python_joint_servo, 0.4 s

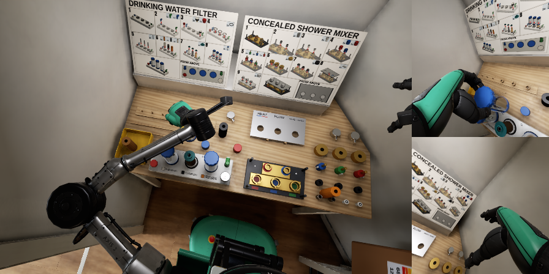R joints -31 138 48 94 94 -53 49, 585 -208 465, 21 0 -98, 98 0 21, 96, tips 15 -12 123, 21 106 124, 4 106 125, -13 107 122, -28 104 102. L joints 114 67 -105 115 64 -98 97, 475 337 294, -1 0 -100, -59 -81 1, 47, tips 16 -15 124, 24 -78 125, 5 -77 125, -10 -43 56, -22 -42 51. Torso joints 330. Base. Camera 204 191 1023, 30 9 -95, 25 -97 -1
right.servo_j([-0.535, 2.403, 0.844, 1.648, 1.635, -0.933, 0.849])
right.gripper.move(0.096)
right.move_thumb(0.015, -0.012, 0.123)
right.move_index(0.021, 0.106, 0.124)
right.move_middle(0.004, 0.106, 0.125)
right.move_ring(-0.013, 0.107, 0.122)
right.move_little(-0.028, 0.104, 0.102)
left.servo_j([1.998, 1.170, -1.831, 1.999, 1.111, -1.707, 1.699])
left.gripper.move(0.047)
left.move_thumb(0.016, -0.015, 0.124)
left.move_index(0.024, -0.078, 0.125)
left.move_middle(0.005, -0.077, 0.125)
left.move_ring(-0.010, -0.043, 0.056)
left.move_little(-0.022, -0.042, 0.051)
torso.move(0.330)
base.move(0.000, 0.000, 0.000)

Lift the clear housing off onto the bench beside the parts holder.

right.servo_j([-0.535, 2.403, 0.845, 1.646, 1.638, -0.935, 0.846])
left.servo_j([1.885, 1.130, -1.951, 1.873, 0.984, -1.398, 1.611])
left.gripper.move(0.032)
left.move_thumb(0.018, -0.054, 0.112)
left.move_index(0.021, -0.058, 0.121)
left.move_middle(0.006, -0.059, 0.120)
left.move_little(-0.021, -0.041, 0.051)
torso.move(0.329)
